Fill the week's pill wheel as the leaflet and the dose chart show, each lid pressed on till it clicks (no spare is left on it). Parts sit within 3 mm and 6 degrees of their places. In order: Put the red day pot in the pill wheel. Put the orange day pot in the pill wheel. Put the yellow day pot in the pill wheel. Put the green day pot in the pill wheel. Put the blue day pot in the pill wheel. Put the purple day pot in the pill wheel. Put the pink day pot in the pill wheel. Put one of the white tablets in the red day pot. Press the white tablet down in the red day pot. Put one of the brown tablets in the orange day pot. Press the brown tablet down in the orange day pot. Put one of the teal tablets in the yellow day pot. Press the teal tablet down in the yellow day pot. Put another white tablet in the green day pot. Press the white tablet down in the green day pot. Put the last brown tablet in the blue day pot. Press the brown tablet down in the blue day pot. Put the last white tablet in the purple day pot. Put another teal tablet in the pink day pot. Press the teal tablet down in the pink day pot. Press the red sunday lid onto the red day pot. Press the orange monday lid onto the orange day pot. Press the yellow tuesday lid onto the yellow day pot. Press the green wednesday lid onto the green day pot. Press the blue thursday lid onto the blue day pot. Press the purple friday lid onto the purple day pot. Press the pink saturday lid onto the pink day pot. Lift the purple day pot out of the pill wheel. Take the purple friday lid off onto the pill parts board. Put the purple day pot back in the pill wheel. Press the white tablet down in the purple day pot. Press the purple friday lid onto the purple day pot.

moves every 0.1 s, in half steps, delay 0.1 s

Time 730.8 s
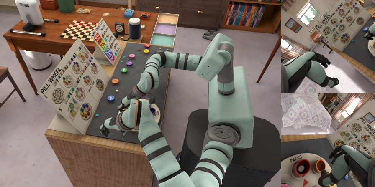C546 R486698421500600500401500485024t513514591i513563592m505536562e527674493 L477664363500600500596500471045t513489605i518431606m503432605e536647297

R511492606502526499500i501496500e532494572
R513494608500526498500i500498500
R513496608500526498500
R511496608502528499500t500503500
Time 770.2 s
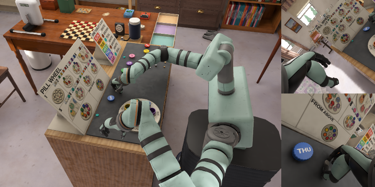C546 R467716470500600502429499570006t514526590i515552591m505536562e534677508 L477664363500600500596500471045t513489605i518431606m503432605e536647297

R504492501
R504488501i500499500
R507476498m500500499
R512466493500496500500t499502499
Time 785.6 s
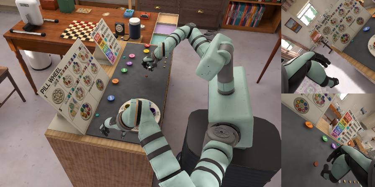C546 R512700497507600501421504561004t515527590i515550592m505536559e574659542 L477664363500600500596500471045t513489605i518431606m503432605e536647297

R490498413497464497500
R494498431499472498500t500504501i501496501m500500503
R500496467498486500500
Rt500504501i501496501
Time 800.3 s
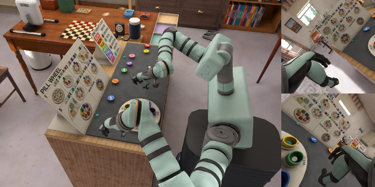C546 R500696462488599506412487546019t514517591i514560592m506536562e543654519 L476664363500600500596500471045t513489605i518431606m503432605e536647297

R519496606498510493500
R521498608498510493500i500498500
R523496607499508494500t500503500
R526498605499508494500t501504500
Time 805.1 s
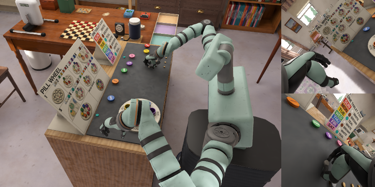C546 R515712523500600502420498559006t515525590i515551591m506536559e598655546 L477664363500600500596500471045t513489605i518431606m503432605e536647297

R491454461499494498500t500501500
R487454443499490498500
R483458426499488498500
R482466413499488498500i500498500
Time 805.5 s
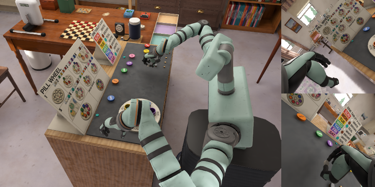C546 R513704513501600502417500555006t514525590i515551591m506536559e593656545 L477664363500600500596500471045t513489605i518431606m503432605e536647297

R485476404499486498500t500502499
R488484398499486498500
R490492397499484498500
R493496395499484498500
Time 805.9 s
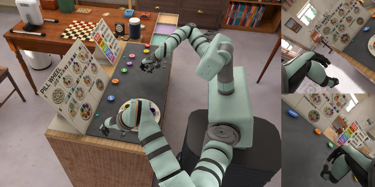C546 R509700492503600501411502546006t514525590i515551592m506536559e575660542 L477664363500600500596500471045t513489605i518431606m503432605e536647297

R497498396499486498500t500502500
R501496397499484498500
R505496396497484497500
R509498395497484495500
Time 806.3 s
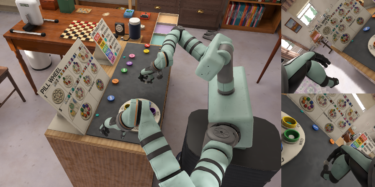C546 R508700469505600501407504535005t514526590i515551592m506536559e556659532 L477664363500600500596500471045t513489605i518431606m503432605e536647297

R511498396499484496500
R515498399499486498500
R519502400497486497500
R519506408497486497500e452504428
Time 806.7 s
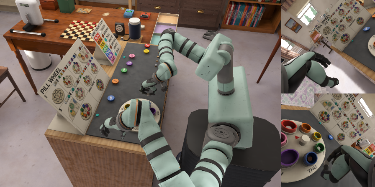C546 R511700446508600502403507525005t514526591i515551592m506536559e540654516 L477664363500600500596500471045t513489605i518431606m503432605e536647297

R519510422496488499500e461514439
R516512442496490499500
R512512458
R509508473498496500500
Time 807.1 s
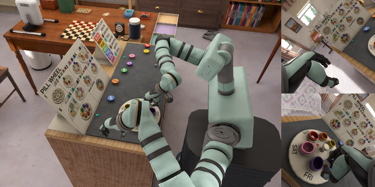C546 R514703430510600501402509517005t514526591i515551592m506536559e532654501 L477664363500600500596500471045t513489605i518431606m503432605e536647297

R507504489
hold
hold
hold
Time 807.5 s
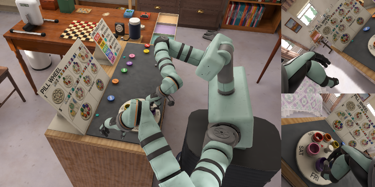C546 R515704427510600501402510515005t514526591i515551592m506536559e530655497 L477664363500600500596500471045t513489605i518431606m503432605e536647297

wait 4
R503498503
hold
hold
hold
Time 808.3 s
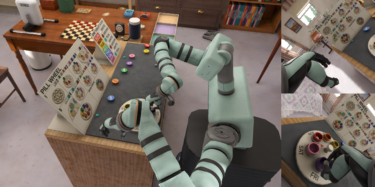C546 R515704427510600500402510515005t514526591i515551592m506536559e530655498 L477664363500600500596500471045t513489605i518431606m503432605e536647297

R502500500
R500504500t500501500
Ri500499500
R501500502t500499500i500501500
Rt500499500i500502500
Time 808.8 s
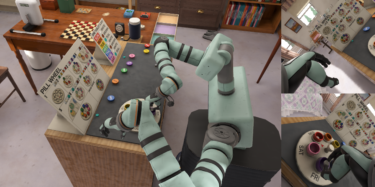C546 R515705427510600500402510515006t514526591i515551592m506536559e530656498 L477664363500600500596500471045t513489605i518431606m503432605e536647297

Rt500498500i500502500
Rt500497500i500503500
Rt499496500i499505500m500500501
Rt500498500m500500502
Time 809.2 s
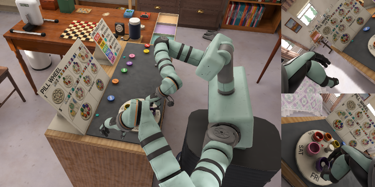C546 R515705427510600500402510515009t514524591i515553592m506536559e530656498 L477664363500600500596500471045t513489605i518431606m503432605e536647297

Rm500500503
hold
Ri500500499
hold
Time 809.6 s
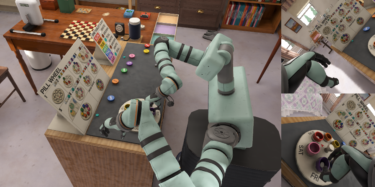C546 R515705427510600500402510515013t514522591i514557592m506536561e530656498 L477664363500600500596500471045t513489605i518431606m503432605e536647297

hold
R500492508500502500500
R498486518500504500500
R492484533500506502500m500500501
R488484549501510502500e517504539
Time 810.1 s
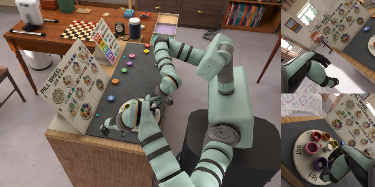C546 R514704430510600500402510517013t514522591i514557591m506536562e532655501 L477664363500600500596500471045t513489605i518431606m503432605e536647297

R482484566502514500500
R476486581502516500500
R471488592501520502500
R469492600501522502500e545518567
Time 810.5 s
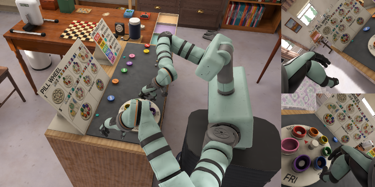C546 R510701443509600500404509526013t514522591i514557591m506536563e537655511 L477664363500600500596500471045t513489605i518431606m503432605e536647297

R469494602503522503500
R468498603503522503500
R469498602503522503500
R469496602503522503500
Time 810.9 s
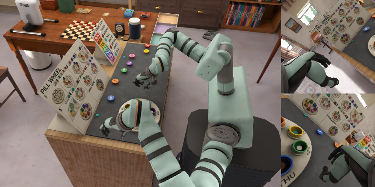C546 R502701465507600500409507542013t514522591i514557591m506536563e547658525 L477664363500600500596500471045t513489605i518431606m503432605e536647297

R469496602501522504500
R468498603501522504500e538520530
R469498602503522503500e531522524
R469498602503520503500
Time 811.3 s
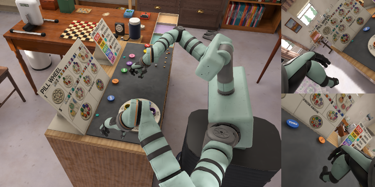C546 R494701487506600499418505556013t514522591i514557591m506536563e558660534 L477664363500600500596500471045t513489605i518431606m503432605e536647297

R469498602503520503500
R469498602503522503500
R467498599503522505500
R467496599503522505500
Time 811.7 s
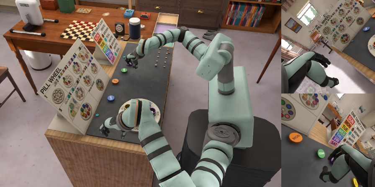C546 R487701510505600500428503569013t514522591i514557591m506536563e563663537 L477664363500600500596500471045t513489605i518431606m503432605e536647297

R467496599503522503500
R468498597503522503500
R470506589503520505500
R474516580503518505500
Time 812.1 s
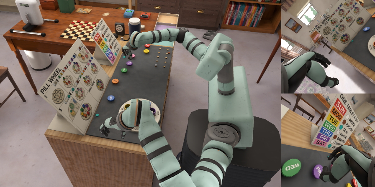C546 R479701532503600501440501580013t514522591i514557591m506536563e563665537 L477664363500600500596500471045t513489605i518431606m503432605e536647297

R480526563503514503500
R484532548503510503500
R488532530501506502500
R494530515501504502500
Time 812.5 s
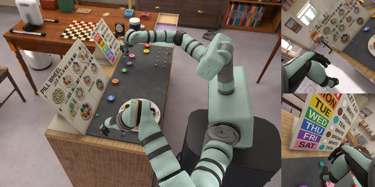C546 R474707548502600502450499586013t514522591i514557591m506536563e560669536 L477664363500600500596500471045t513489605i518431606m503432605e536647297

R497520503
R500510498
hold
hold
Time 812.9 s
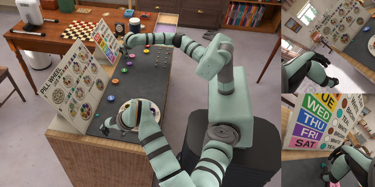C546 R473712550501600502451498587013t514522591i514557591m506536563e559671536 L477664363500600500596500471045t513489605i518431606m503432605e536647297

hold
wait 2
R501496496
hold
hold
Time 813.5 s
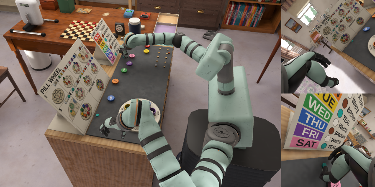C546 R473712550501600502451498587013t514522591i514557591m506536563e559671536 L477664363500600500596500471045t513489605i518431606m503432605e536647297

hold
R504506499
R506514501
R506514501
R504510501
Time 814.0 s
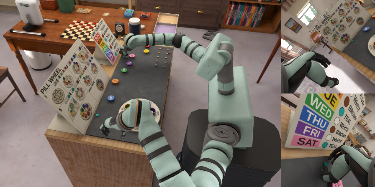C546 R473714550501600502451498587013t514522591i514557591m506536563e560672536 L477664363500600500596500471045t513489605i518431606m503432605e536647297

hold
R502500499
R502502499
hold
hold
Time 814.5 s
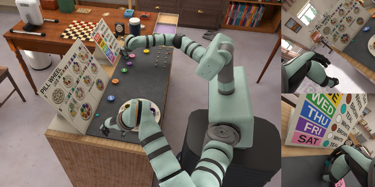C546 R474715550501600502451498587012t514522590i514557591m506536563e560673536 L477664363500600500596500471045t513489605i518431606m503432605e536647297

R504502501
R506502501t500502500i500498500
Rt500504500i500496500
hold
Ri500496501
Rt500502501i500496501
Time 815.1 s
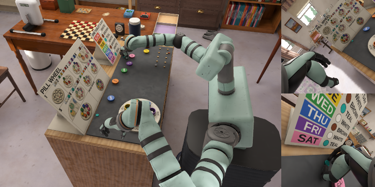C546 R474716550501600502451498587008t514525590i515554591m506536563e560673536 L477664363500600500596500471045t513489605i518431606m503432605e536647297

Ri500496501
Rt500498500i500500501
Rt500499499i500500499m500500499
R502500500m500500498
R502494499t500501500i500499500
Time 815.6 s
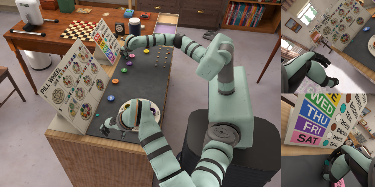C546 R474716550501600502451498587007t514525590i515552591m506536562e560673536 L477664363500600500596500471045t513489605i518431606m503432605e536647297

R502490499m500500498
R502486499m500500498
R506476493500498500500
R508464483500494500500i500498500
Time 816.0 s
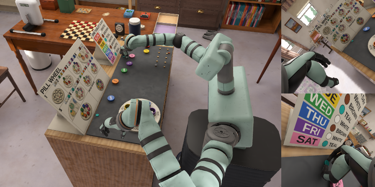C546 R474714550501600502451498587006t514525590i515552591m506536560e560672536 L477664363500600500596500471045t513489605i518431606m503432605e536647297

R510454467498490500500
R514450452498488500500
R519456433499482498500t500502499
R522462417499478498500
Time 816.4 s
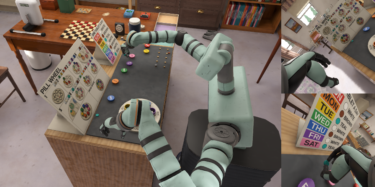C546 R476705541501600502444499583006t514525590i515551592m506536559e562668537 L477664363500600500596500471045t513489605i518431606m503432605e536647297

R525470405499474498500
R527480399499472496500
R528488396497470495500
R528496396497470497500
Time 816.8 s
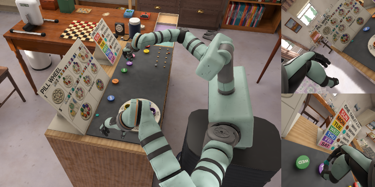C546 R482700521502600503429500570006t514526590i515551592m506536559e564665538 L477664363500600500596500471045t513489605i518431606m503432605e536647297

R528498396497472497500
R528498396497472495500
R528498394497470495500
R528498394499470498500
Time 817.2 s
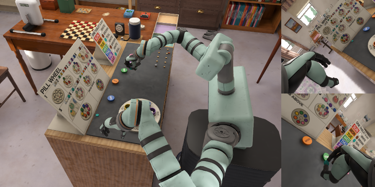C546 R488700498504600502415502553006t514526590i515551592m506536559e561664536 L477664363500600500596500471045t513489605i518431606m503432605e536647297

R528496394497470497500
R528496394497470497500
R528498394499470498500
R528498396499472496500
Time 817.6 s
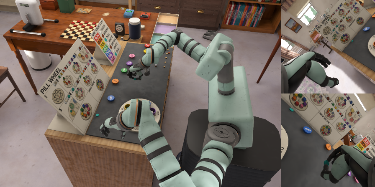C546 R494700475505600503405504532006t514526590i515551592m506536559e554663531 L477664363500600500596500471045t513489605i518431606m503432605e536647297

R528498396497472495500
R528498396497470497500
R528496396497470497500
R529496398497470497500
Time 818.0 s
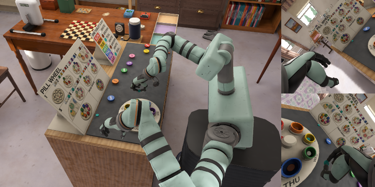C546 R500700449507600503401507508006t514526590i515551592m506536559e540662517 L477664363500600500596500471045t513489605i518431606m503432605e536647297

R529498398499472498500
R527498399499472498500
R525500405497474497500e462518435
R524504417496476499500e469524441
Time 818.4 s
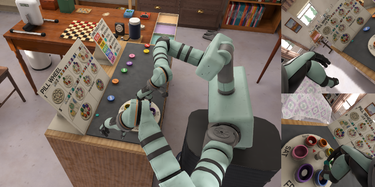C546 R505700429508600504401509489006t514526590i515551592m506536559e533661506 L477664363500600500596500471045t513489605i518431606m503432605e536647297

R520508435498480500500e477524451
R516512450498484500500
R512512468498490500500
R508510483
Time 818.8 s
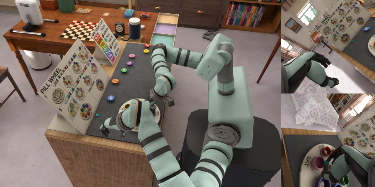C546 R509703416509599505404510475005t514526590i515551592m506536559e528664494 L477664363500600500596500471045t513489605i518431606m503432605e536647297

R504506493498498500500
R502502499
hold
hold
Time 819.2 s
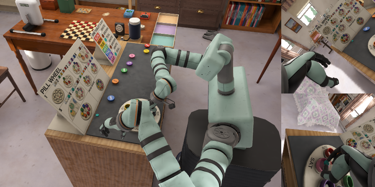C546 R509704414509599504404510474005t514526590i515551592m506536559e527666492 L477664363500600500596500471045t513489605i518431606m503432605e536647297

hold
hold
hold
R503498505
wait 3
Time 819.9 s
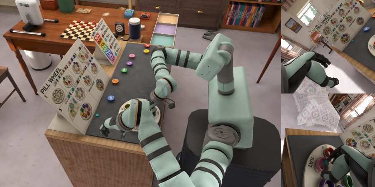C546 R509704414509600504404510474005t514526590i515551592m506536559e527667493 L477664363500600500596500471045t513489605i518431606m503432605e536647297

R502500500
R502504500t500501500
Rt500501500i500499500
Rt500499500i500501500
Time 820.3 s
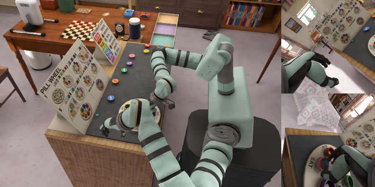C546 R509705414509600504404510474006t514526590i515551592m506536559e527667493 L477664363500600500596500471045t513489605i518431606m503432605e536647297

Rt500498500i500502500
Rt500497500i500502500
Rt500497500i500503500
Ri499504500m500500501
